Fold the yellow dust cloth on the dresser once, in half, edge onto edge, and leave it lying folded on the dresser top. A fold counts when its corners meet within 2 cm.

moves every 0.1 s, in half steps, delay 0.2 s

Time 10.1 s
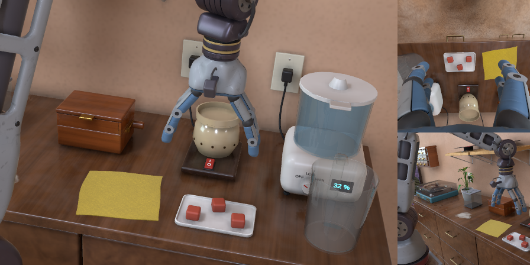C528 R512611465499600499401500516126t518426647i518574647m482574647r482426647e459508398

hold
R488500505500498500500t500504500i500496500m500496500r500504500
R471502511500496500500t500507500i500493500m500493500r500507500
R447508519500494500500t500510500i500490500m500490500r500510500
R431514525500494500500t500510500i500490500m500490500r500510500
R423524530500494500500t500509500i500490500m500490500r500511500
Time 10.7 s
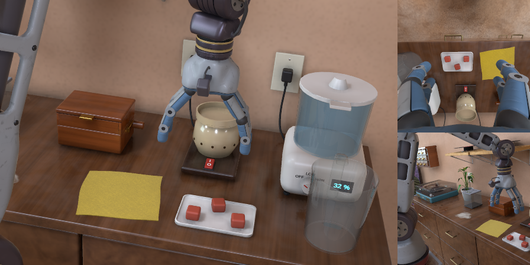C528 R506612467500600499401500514118t518433647i518567647m482567647r482433647e456508398

R421532530500494500500t500507500i500489500m500489500r500511500
R423538528502494500500t500505500i500489500m500489500r500511500
R427542528502494502500t500505500i500489500m500489500r500511500
R431548525500494502500t500506500i500489500m500489500r500511500
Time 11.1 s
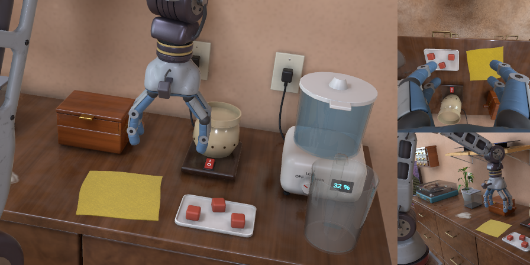C528 R490618473500600499400500509095t518443647i518554647m482554647r482446647e452508400

R433552525500494500500t500507500i500489500m500489500r500511500
R435552525502494500500t500508500i500489500m500489500r500511500
R435556525t500509500i500489500m500489500r500511500
R437558525500494502500t500509500i500490500m500490500r500510500
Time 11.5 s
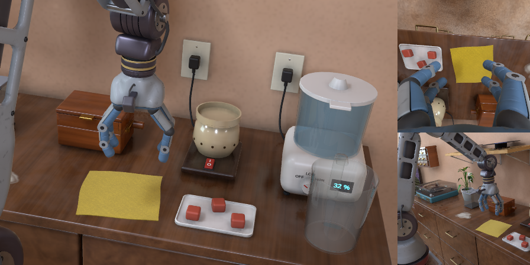C528 R475629478500600500400500505074t518451647i518541647m482541647r482459647e450509407

R437560523500494502500t500509500i500495500m500495500r500505500
R443554521502494500500t500509500i500496500m500496500r500504500
R451546518502494500500t500506500
R463538514t500505500
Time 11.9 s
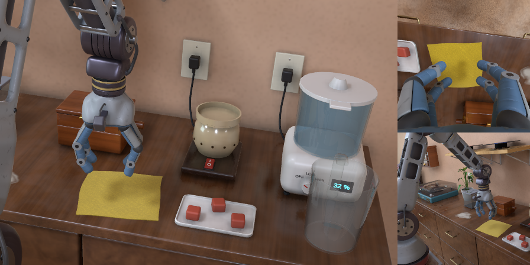C528 R462641483500600500400500501055t518462647i518533647m482533647r482467647e448513416

R472528509t500502499i500497499m500497499r500503499
R482516505t500506499i500491498m500491498r500509498
R492506502t500503500i500500499m500500499r500500499
Ri500502500m500502500r500498500
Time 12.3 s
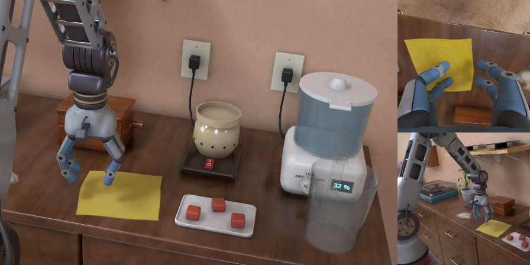C528 R456647485500600500400500500046t518467646i518529646m482529646r482471646e446515421

hold
hold
R498510506500498500500
R497524514
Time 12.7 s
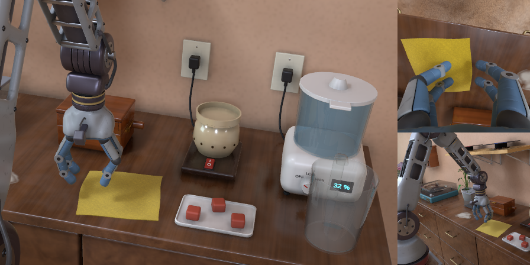C528 R456648485500600500400500500045t518469647i518531646m482531646r482470646e446515421

R495534516
R495534514
R496530510
R498524506
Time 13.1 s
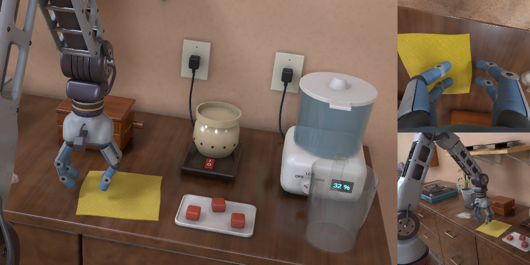C528 R455653487500600500400500499045t518469647i518531646m482531646r482470646e446517425

R500518502
R500512500
R500508498
R500508498
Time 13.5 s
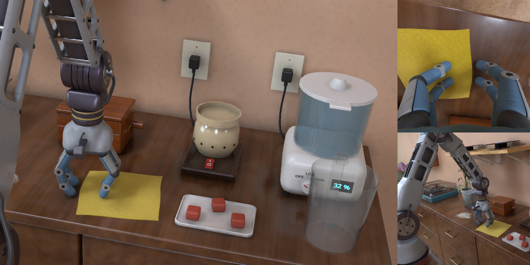C528 R455658488500600500400500499045t518470647i518531646m482531646r482470646e446520430

Rt500499500
R500506500t501500500
Rt500504500i500497500m500497500r500503500
Ri500496500m500496500r500504500
R500504498t500505500
Rt500505500i500496500m500496500r500504500
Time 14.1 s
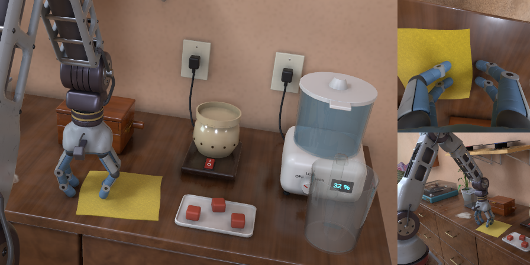C528 R455658488500600500400500499044t519470646i518530646m482530646r482470646e446520430

Rt500505500i500496500m500496500r500504500
R500506498i500496500m500496500
Rt500504500i500496500m500496500r500504500
Rt500504500i500496500m500496500
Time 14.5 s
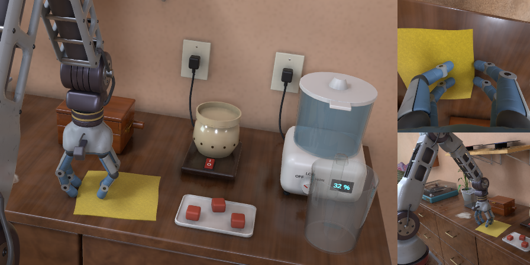C528 R455658488501600500400501499036t519475646i518526646m482526646r482474646e446520430

Rt500504500m500496500r500504500
R498504500t500504500i500496500m500496500r500504500
Rt500504501i500496501m500496501
Rt500504501m500496501r500504501
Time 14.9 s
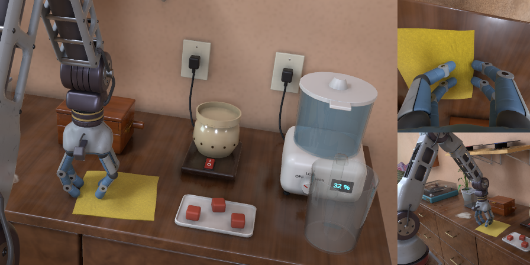C528 R455658488501600500400501499027t518479646i518522646m482521646r482478646e446520430

R500506498t500504500i500496500m500496500
Rt500505500i500495500m500494500r500504501
R500506498t500505500i500495500m500494500r500505500
Rt500505500i500495500m500495500r500505500
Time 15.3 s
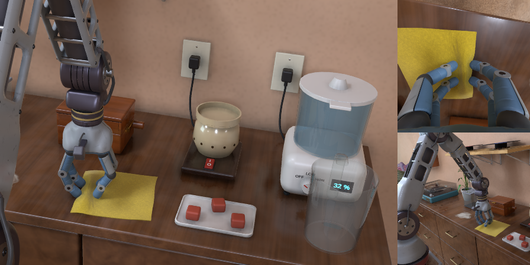C528 R455657488501600500400501499020t518483647i518518647m482516647r482482647e446520430

Rt500505500i500495500m500494500r500506500
Rt500505500i500495500m500494500r500505500
Rt500505500i500495500m500494500r500505500
R498504500t500505500i500495500m500494500r500505500
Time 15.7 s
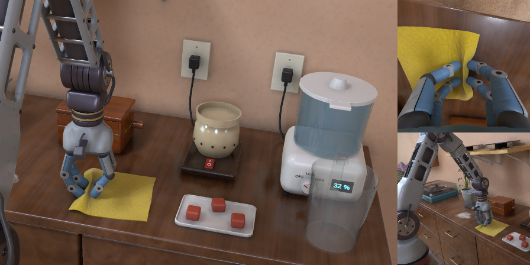C528 R455658488500600500400500499009t518488646i518513647m482511647r482487647e446520430

Rt500504500i500495500m500494499r500505500
Rt500505500i500494500m500493499r500506500
R500506498t500506500i500493499m500496499r500501499
Rt500502499i500497499r500503499
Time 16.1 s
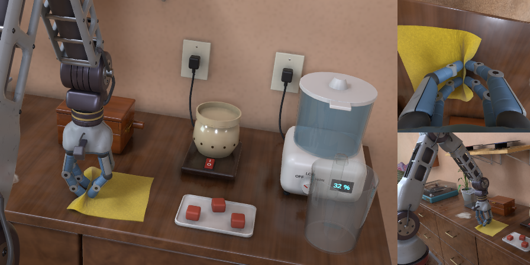C528 R455657488500600500400500499001t519492647i518509648m482507648r482490647e446520430

Rt500507497i500489496m500488495r500511496
R500506500t500512494i500482492m500482492r500518493
Rt500515493i500478490m500478489r500522490
hold
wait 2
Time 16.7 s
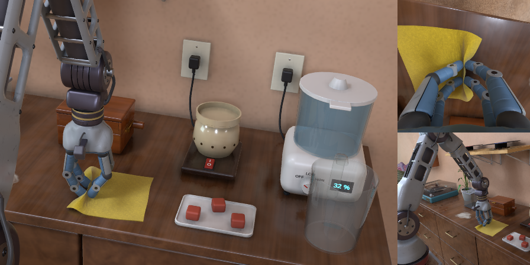C528 R455657488500600500400500499000t519492648i518508648m482506648r482490648e446520430

hold
R502490500
R506480498
R514470497500500504500
R522468499498500508500
R532468498499498512500
R536476498501498512500
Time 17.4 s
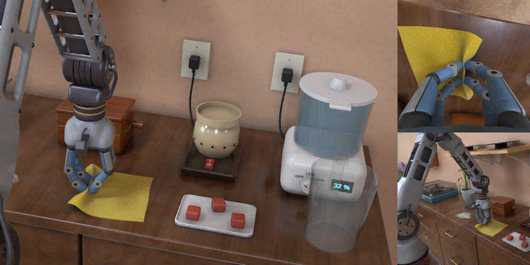C528 R457653488498600500400498499000t519492648i518508648m482506648r482490648e448518426

R524486499500500508500
R508496500
hold
hold
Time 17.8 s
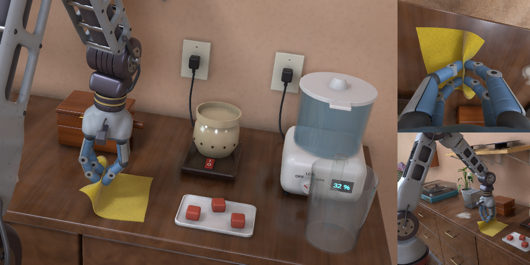C528 R462648488491600500400491498000t519492648i518508648m482506648r482490648e451518424

hold
R520498495500506508500
R538498490501512516500
R548508492501508518500
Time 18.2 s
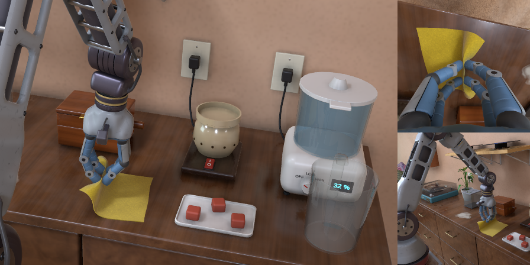C528 R462648488491600500400491499000t519492648i518508648m482506648r482490648e452518424

R544520496501502518500
R542530498501500518500
R536530498501500514500
R526522499500500508500
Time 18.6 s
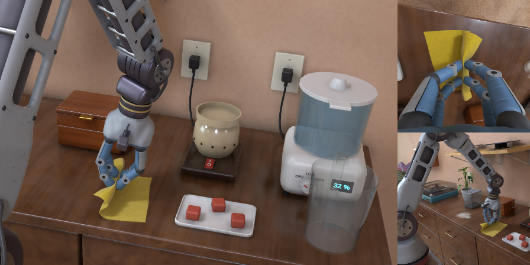C528 R471651487477597501403477503000t518492648i518508648m482506648r482490648e462521427

R516514499i500479490m500479489r500521490
R508508500t500509495i500486492m500487492r500514493
Rt500498498i500499497m500501497r500502497
Rt500491499i500508499m500511499r500493499
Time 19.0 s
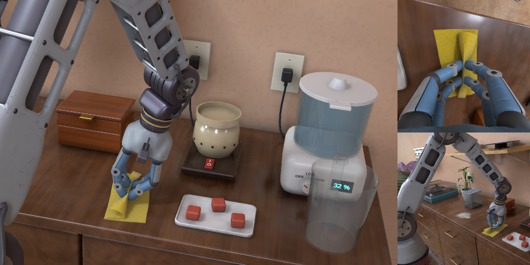C528 R476655486472596501404472503000t518492648i518508648m482506648r482490648e466524429

Rt500489499i500510499m500512499r500491499
Rt500491500i500511500m500512500r500490500
Rt500496500i500505500m500506500r500495500
Rm500502500
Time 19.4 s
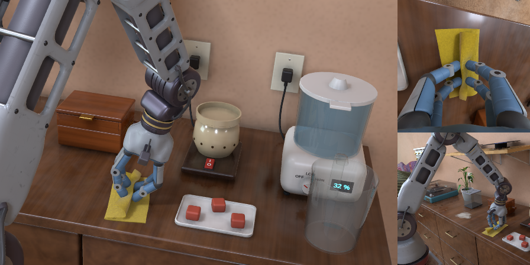C528 R476655486472596501404472503012t518485646i518513646m482513647r482486646e466524429

hold
R504500500500500494500t500499500i500502500m500501500r500498500
R510498500499500486500
R516496499499500478500
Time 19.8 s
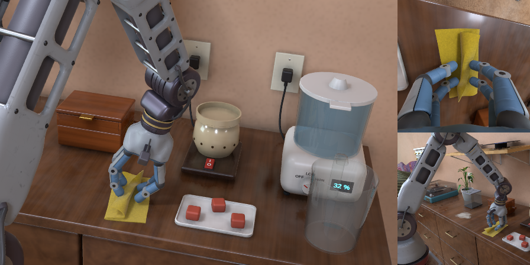C528 R476655486473596501404473503021t518481646i518518646m482519646r482482646e466524429

R522496499499502472500m500501500
R528498499499502474500
R534500498499500478500
R536498498499500482500
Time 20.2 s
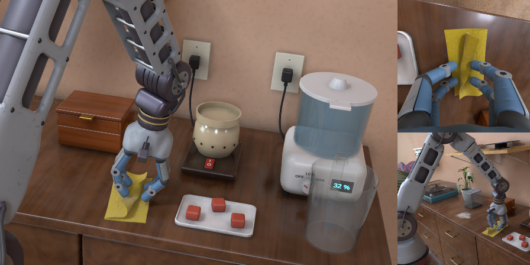C528 R481655486489599500401489504024t518480646i518520646m482520646r482480646e462522428

R534494498499500488500
R530482497t500495500i500504500m500504500r500496500
R520464493t500492500i500507500m500508500r500493500
R501446486t500496500i500503500m500504500r500497500
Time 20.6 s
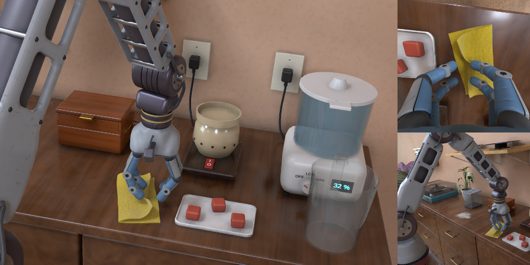C528 R488654486500600500400500504024t518480646i518520646m482520646r482480646e463521426

R481434477t500496500i500505500m500505500r500495500
R464430468t500495500i500506500m500506500r500494500
R450436460t500491500i500510500m500509500r500490500
R444450459t500489500i500511500m500511500r500489500
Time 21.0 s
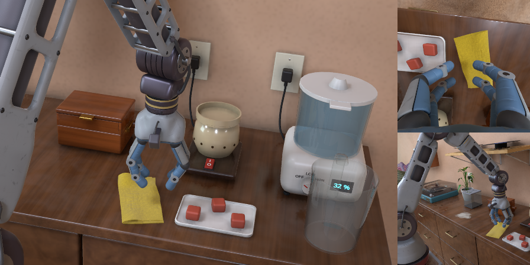C528 R487642482500600500400500504036t518474646i518526646m482526647r482474646e457514416

R446462465t500489500i500512500m500512500r500488500
R459474474t500488500i500512500m500512500r500488500
R473484483t500489500i500512500m500512500r500488500
R486492491t500488500i500512500m500512500r500488500
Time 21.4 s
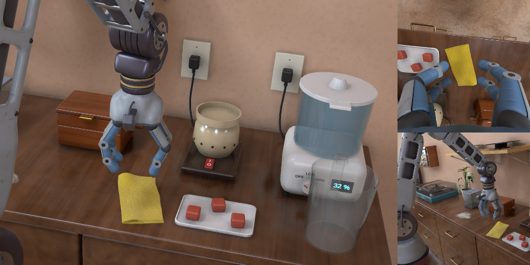C528 R476632474500600500400500504061t518461646i518538647m482538647r482462646e450509405

Rt500489500i500512500m500512500r500488500
Rt500489500i500512500m500512500r500488500
Rt500489500i500512500m500512500r500488500
Rt500489500i500512500m500512500r500488500
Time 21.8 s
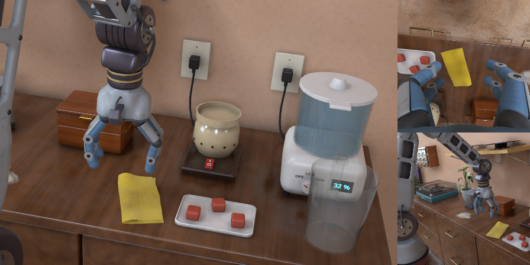C528 R474630472500600500400500504090t518447646i518552647m482552647r482448647e449508403

Rt500487500i500512500m500512500r500488500
Rt500491501i500512500m500512500r500488500
Rt500492500
hold
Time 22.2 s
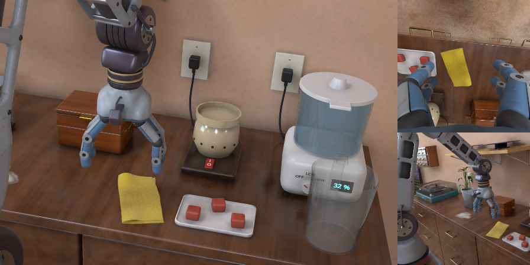C528 R474630472500600500400500504120t518432647i518567647m482568647r482432647e449508403

Ri500501500m500501500r500499500
hold
hold
hold
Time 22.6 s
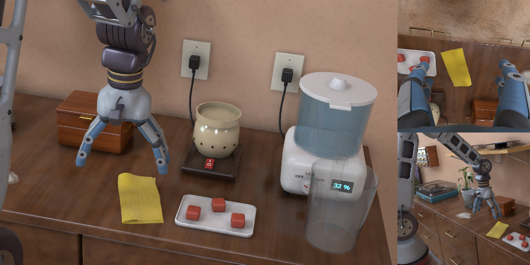C528 R474630472500600500400500504126t519426647i518574647m482574647r482426647e449508403

hold
hold
hold
hold
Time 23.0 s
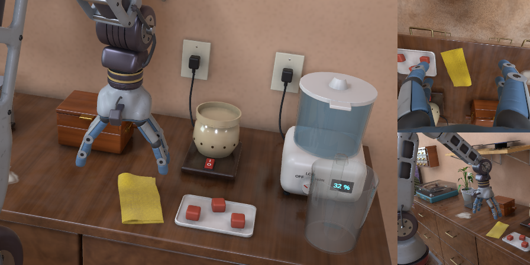C528 R474630472500600500400500504126t519426647i518574647m482574647r482426647e449508403

hold
hold
hold
hold
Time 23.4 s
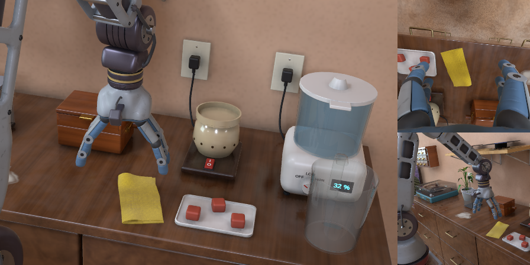C528 R474630472500600500400500504126t519426647i518574647m482574647r482426647e449508403

done
